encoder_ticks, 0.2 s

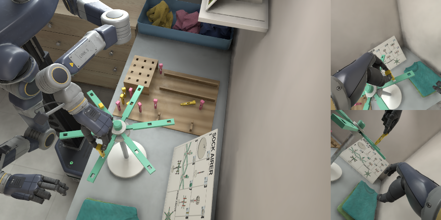R joints 105 18 -10 109 85 -108 -65, 255 -476 1050, 59 -2 -81, 79 21 57, 70, tips 15 4 125, 24 89 126, 6 89 125, -10 40 66, -21 39 60. L joints -41 102 -84 55 56 -89 93, 378 -334 1183, 3 -26 -97, -100 8 -5, 4, tips 16 -33 124, 16 -59 126, 7 -45 64, -10 -42 57, -22 -41 52. Torso joints 630. Base. Camera 623 -575 1893, -10 50 -86, 97 25 3
3247,2254,1932,3288,3016,817,1311,70,15,4,125,24,89,126,6,89,125,-10,40,66,-21,39,60,1586,3213,1092,2677,2688,1036,3111,4,16,-33,124,16,-59,126,7,-45,64,-10,-42,57,-22,-41,52,630,0,0,2048

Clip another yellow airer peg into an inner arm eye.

3247,2253,1932,3288,3016,817,1311,71,15,4,125,24,89,126,6,89,125,-10,41,66,-21,39,60,1587,3212,1093,2683,2687,1034,3115,0,17,-40,122,17,-52,124,7,-45,64,-10,-42,57,-21,-41,52,630,0,0,2048
